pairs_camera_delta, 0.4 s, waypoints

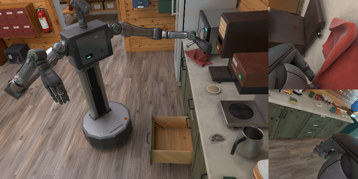R -419 26 1148, 9 77 63, 63 44 -64, 114, tips 18 -13 147, 25 124 148, 5 125 149, -15 125 145, -33 123 122. L 710 -336 1886, 68 41 61, -36 -54 76, 0, tips 15 -44 149, 20 -61 149, 7 -53 75, -12 -51 66, -26 -50 61. Camera 1947, -10 -77 -63

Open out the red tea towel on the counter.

R: position x=+0 y=+0 z=+0 rotation rx=+0.0 ry=+0.1 rz=+0.0 | L: position x=-97 y=-4 z=-121 rotation rx=+3.3 ry=-1.7 rz=-7.3 thumb thumb_x=+3 thumb_y=-17 thumb_z=-5 index index_x=+3 index_y=+15 index_z=-5 middle middle_x=+0 middle_y=+1 middle_z=+0 ring ring_x=+0 ring_y=+0 ring_z=+0 little little_x=+1 little_y=+1 little_z=+1
